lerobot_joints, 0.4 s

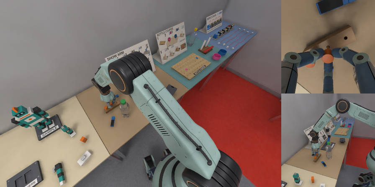R joints -27 51 79 -6 42 159, 502 277 65, 0 0 -100, -62 -79 0, 16, tips 0 -17 146, 14 8 146, -13 8 146. Torso joints 262. Base. Camera 43 188 780, 55 -18 -82, -30 -95 0
{"j1.pos": -27.3, "j2.pos": 51.0, "j3.pos": 79.4, "j4.pos": -5.7, "j5.pos": 42.3, "j6.pos": 159.5, "grip.pos": 11, "thumb_x.pos": 0.0, "thumb_y.pos": -16.8, "thumb_z.pos": 146.0, "index_x.pos": 13.9, "index_y.pos": 7.7, "index_z.pos": 146.3, "middle_x.pos": -13.0, "middle_y.pos": 8.0, "middle_z.pos": 146.2, "t1.pos": 262.0, "forward.pos": 0.0, "left.pos": 0.0, "turn_left.pos": 0.0}

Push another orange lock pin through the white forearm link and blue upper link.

{"j1.pos": -25.6, "j2.pos": 40.9, "j3.pos": 84.4, "j4.pos": -0.6, "j5.pos": 51.0, "j6.pos": 154.9, "grip.pos": 1, "thumb_x.pos": 0.0, "thumb_y.pos": -3.1, "thumb_z.pos": 139.0, "index_x.pos": -3.8, "index_y.pos": -2.3, "index_z.pos": 135.3, "middle_x.pos": 4.5, "middle_y.pos": -2.6, "middle_z.pos": 135.0, "t1.pos": 262.2, "forward.pos": 0.0, "left.pos": -0.1, "turn_left.pos": 0.0}
